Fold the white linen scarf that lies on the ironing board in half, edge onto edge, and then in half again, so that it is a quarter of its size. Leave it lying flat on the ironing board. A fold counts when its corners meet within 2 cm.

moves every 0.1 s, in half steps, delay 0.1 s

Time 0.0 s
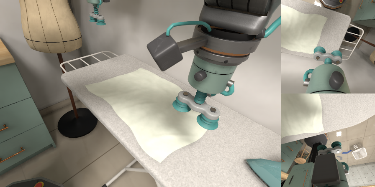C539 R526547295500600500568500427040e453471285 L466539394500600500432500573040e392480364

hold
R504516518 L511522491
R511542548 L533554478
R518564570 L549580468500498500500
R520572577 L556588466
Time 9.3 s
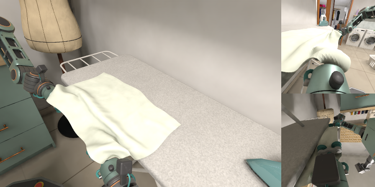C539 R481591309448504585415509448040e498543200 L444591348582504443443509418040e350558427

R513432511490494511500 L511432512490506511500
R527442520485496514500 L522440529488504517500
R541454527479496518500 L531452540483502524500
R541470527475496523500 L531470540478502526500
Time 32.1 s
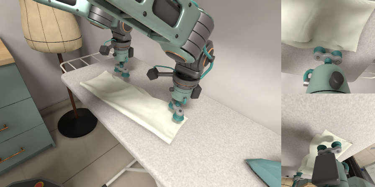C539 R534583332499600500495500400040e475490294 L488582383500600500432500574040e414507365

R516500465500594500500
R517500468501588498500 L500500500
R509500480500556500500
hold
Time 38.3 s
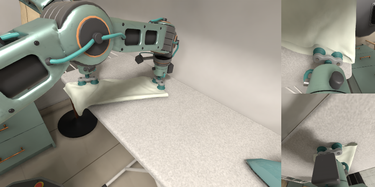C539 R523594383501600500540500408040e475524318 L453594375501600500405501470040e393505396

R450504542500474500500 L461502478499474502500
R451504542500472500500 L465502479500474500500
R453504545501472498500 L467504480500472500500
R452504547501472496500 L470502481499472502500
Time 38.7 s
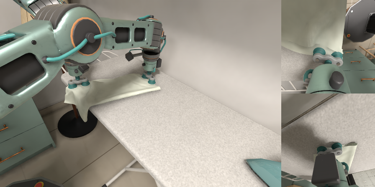C539 R513594391501600501556500417040e470527322 L446594371500600500412500453040e389505399

R454504548502474494500e476524519 L474502483499472502500
R454504548504474495500e478528522 L478502484500474500500
R456504548506474494500 L482504485500474500500
R456504546509472493500 L485502488500474500500
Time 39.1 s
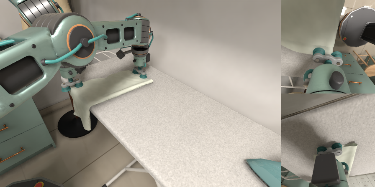C539 R504594401505600505571500429040e466531326 L442594367500600500422500437040e388505400

R457498544509474493500 L486496491500474500500
R474470527506484494500 L493468495500484500500
R494444506501498498500 L499442504500492500500e480472495
R519436475494512504500 L509436522500494500500e478472497
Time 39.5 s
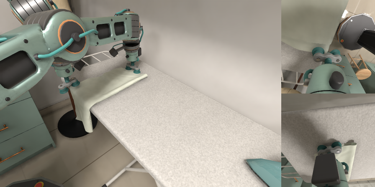C539 R498588406508599509578499438040e462528327 L440588367500600500431500428040e385502400

R532452456490518509500 L515450535500494500500
R527474465494514506500 L514474528499496502500
R511492487497506503500 L506492513
hold
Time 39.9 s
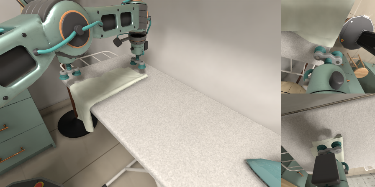C539 R503581400505600504572500431040e465524324 L443581372499600500433499426040e383499400

hold
R500500500 L500500500
hold
hold
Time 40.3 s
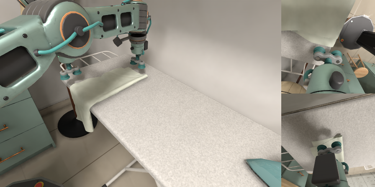C539 R503581400504600504572500431040e465525324 L442581372500600500433500426040e383499400

Re494490500
R500500500e489482501
Re487480500
hold
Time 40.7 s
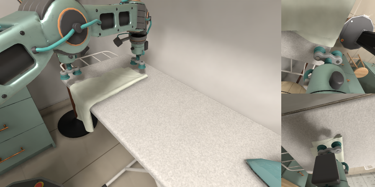C539 R503581400504600504572500431040e464522324 L442581372500600500433500426040e383499400

R500500500e491490501
R496500501e487486502 L497500501499504496500
R460508493497498501500 L478502503490528480500
R425518485494494504500 L456502504481556462500
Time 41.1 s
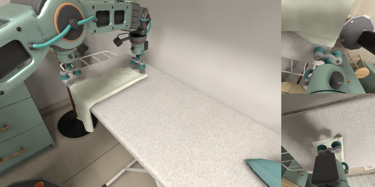C539 R501582399503600504573500431040e461518324 L441581372505600497427502431040e379500403

R417524484494494504500 L446500504480570447500
R432526489496494505500 L447500501485570438500e348564585
R462530493 L456508491494564432500e352584574
R487532495 L463522485499558430500
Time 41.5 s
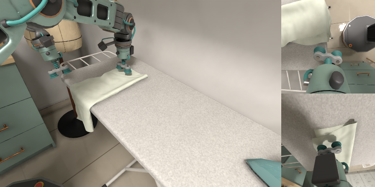C539 R486588397501600501576500435040e455511324 L431582372539589477410532471040e349512420

R497534497499500502500 L466540482503546429500
R501528498 L470552481506536432500
R508516496500504500500 L479550486507524443500
R517506493500508500500 L487542494507516454500
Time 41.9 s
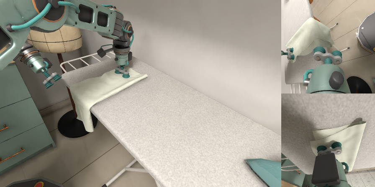C539 R486593396500600500575500434040e456513325 L425591368568565466430571496040e327535427

R522504491500510500500 L491538495505514460500
R525504490500512500500 L493538495505512461500
R523504489500512500500 L494538498507510460500
R522500491499510502500 L494540500508510458500
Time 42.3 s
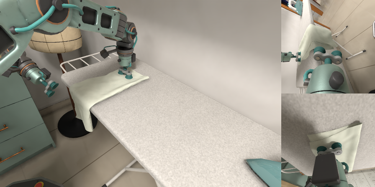C539 R491593395501600500570500428040e458514324 L423598368581546462452588505040e317550425

R515484494 L502548505503508454500
R510468497500502500500 L512558515500506451500
R515456505 L522560522495504454500
R528454512501500498500 L527554526490502461500e530576491
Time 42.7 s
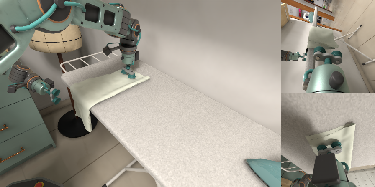C539 R494588394500600500568500427040e459512323 L425609370589518459483598507040e316564424

R548462521501498496500 L534542524489500471500e536564493
R557474524504498495500 L533528520492500480500
R541486516 L521514512495500490500
R517494506 L508504503
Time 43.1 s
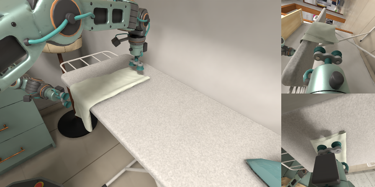C539 R503582398502600502568500427040e463520324 L431616375591502458498600501040e323574423

hold
hold
hold
hold
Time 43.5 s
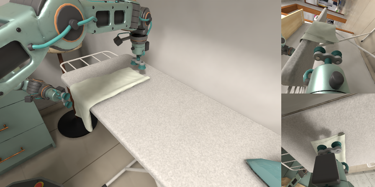C539 R503581399503600502568500427040e463521324 L431616375591502458499600501040e323574423

hold
R502502501
R502502501
hold
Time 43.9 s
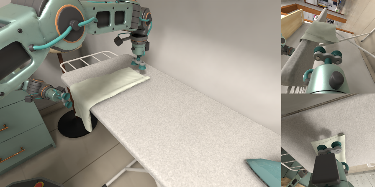C539 R504582399503600502568500427040e463521324 L431616375591502458499600501040e323574423

hold
hold
R498494457499502502500
R493490415497504503500
R484486387496506505500 L499498497500498500500
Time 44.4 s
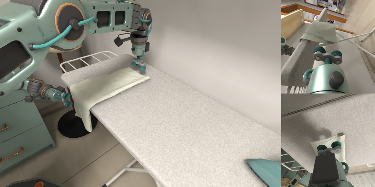C539 R504582394502600502568500426040e463509320 L431616375591502458498600501040e323574423

R475490375498508506500 L499498497
R465494374499512504500
R449498377501518504500
R435500382506524508500
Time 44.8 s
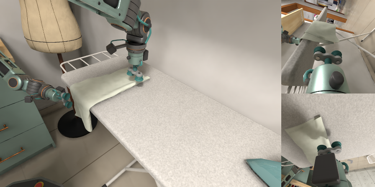C539 R498580369500600501563501422040e459487304 L431616375591502459498600501040e323574423

R425502385514534513500e507424394
R420504390523540520500e529436374
R416508393531544528500e546454359
R418512400541540535500e565478349
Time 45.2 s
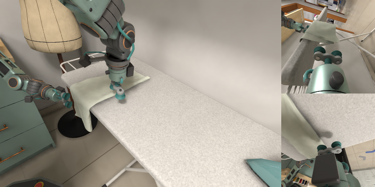C539 R482580345492599514542516411040e463473280 L431615375591502459499600501040e323574423

R423520412556528540500
R434534428569514539500
R452554450578500527500
R469568468579494517500
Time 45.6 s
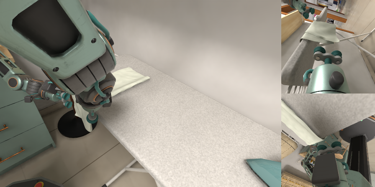C539 R467586328474579555518560422040e487485249 L431615375591502459499600501040e323574423

R483572481573496510500e634704411
R492572487566498510500e599712433
R505574498561500513500e569704460 L500500500
R518578510556502515500 L502500501
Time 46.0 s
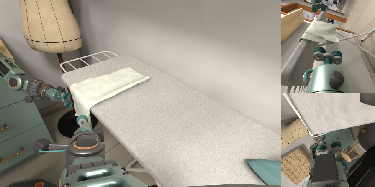C539 R464600325465540585513592462040e509526236 L431615375591502459498600501040e323574423

R528580522552502516500 L508500503
R539566545542500514500 L523500508
R545546571532498511500 L541502510499500497500
R531524589519498507500 L558502503
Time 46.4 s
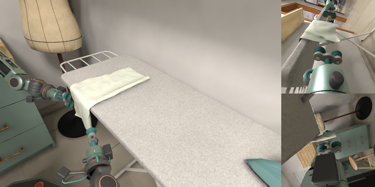C539 R470613332464507593502600494040e512554244 L435615375591502459499600501040e327575423

R507512591509500503500 L571500491499502497500
R483504587 L576498476
R469502578500498500500 L574498464
R466502562496496505500 L559498463495502502500
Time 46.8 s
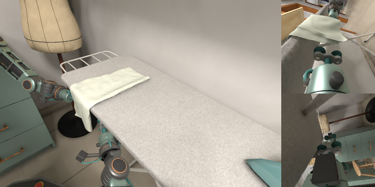C539 R471615350463499593499600500040e511560259 L449616372591500458500600500040e342579422

R467500539492496512500 L537498466489502509500e537514492
R472498514488498521500 L510498472478502514500
R475496492486500529500 L490496475471502517500
R477496481482500534500 L479496480468502519500
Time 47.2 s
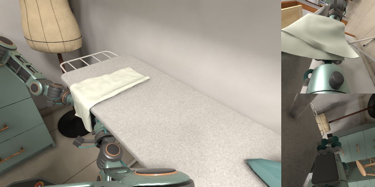C539 R465615357461501592488599494040e510561263 L455615366590501456494599488040e346581421

R477496480482498534500 L477496480468502519500
R479496480484498535500 L477496480466500520500
R479494480484498535500 L479494480466500520500
R479494480484500535500 L479496482466500520500
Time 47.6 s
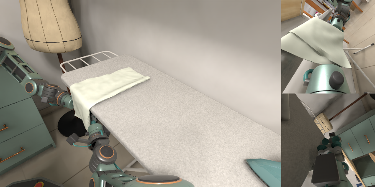C539 R460614352460503592464592482040e511560260 L451614361589503455480592465040e343581421

R477492481482500534500 L477494481466502518500
R477492481482498534500 L475492481466502518500
R474488483484496535500 L473490480466502518500e481504500
R470486483484496535500 L470488481466502518500e477506498
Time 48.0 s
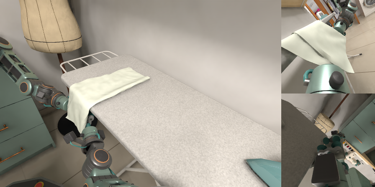C539 R456613348459504591443577471040e511559257 L448613357588504453468577446040e340581422

R468484483484498535500 L467490480466502520500
R501500511503500491500 L494496506499500497500
R512508519 L494498506
hold
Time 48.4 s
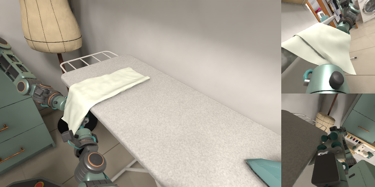C539 R455612346457504590438572468040e511559257 L447611356588503453466574442040e340581422

hold
hold
L494500506
Le508492503
L494500506
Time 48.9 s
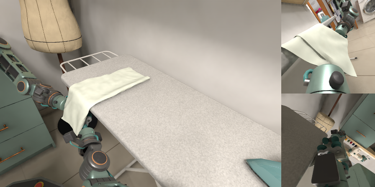C539 R455612346457504590439572468040e512559256 L447611356588503453466574442040e340581422

Le511486504
L503502499500500500500
L503500499
hold
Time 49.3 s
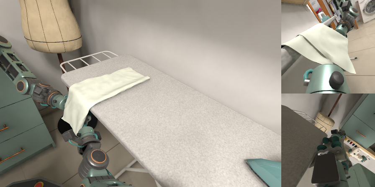C539 R455612347458504590439573468040e512559256 L446611357588503453466574441040e341579422

hold
hold
L500500500
R497500501 Le513486505
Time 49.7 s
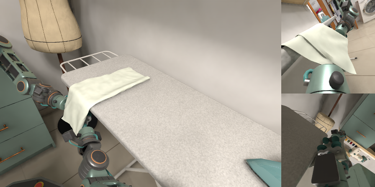C539 R455612347458504591439573468040e512559256 L447611357588503453466574441040e341579422

Le530468510
Le541460510
Le546458507
Le549456506
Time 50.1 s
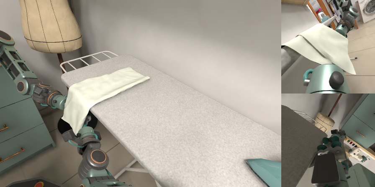C539 R455612347458504590439573468040e512559256 L446611357588503453466574441040e349572424

Le550460502
Le538472500
hold
hold
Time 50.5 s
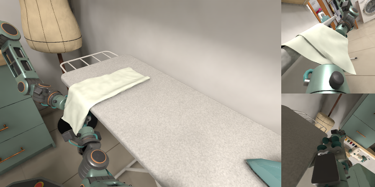C539 R455612347457504590439573468040e512559256 L446611357588503453466574441040e356566425

hold
hold
R488498492495500513500 L486502487484502509500
R476494483488500528500 L471500475471504517500
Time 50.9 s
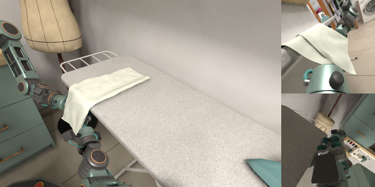C539 R455612347457504590439572468040e512560256 L446611357588503453466573441040e356566425

R473488480484498535500 L467492474466504520500
R477480481484496535500 L476482479466504520500
R482474485484496535500 L484476484466504520500
R487470489484496535500 L490470486468504519500
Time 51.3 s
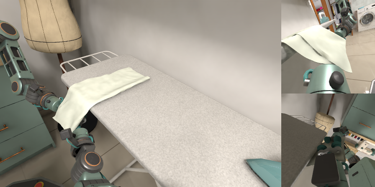C539 R449609343455503589424551460040e512558253 L440609352586503450455551426040e353565425

R491466495482496534500 L494466492468504519500
R494460500482496534500 L499460496468506521500
R497454503482494534500 L501454498468506521500
R499446502484494533500 L503444499470506519500
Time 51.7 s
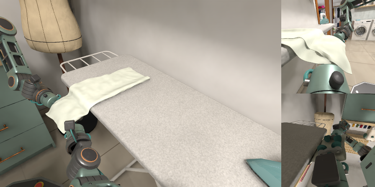C539 R448601342452504588416526453040e513552251 L439601350584503446447525419040e351559427

R501436503487494525500 L504436501478506516500
R502430505488494517500 L503430503485506512500
R507428509490494509500 L506430506490506509500
R514432513494494506500 L513432513493506508500
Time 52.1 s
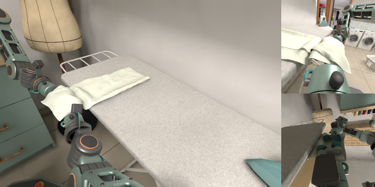C539 R448588343447504585415507447040e512540247 L440588350581504442442507419040e349547428

R529442527494494504500 L530442529495506509500
R547456542492494506500 L546456545495504509500
R558470552492496504500 L555468555497504508500
R562478553492496504500 L558478558497504508500
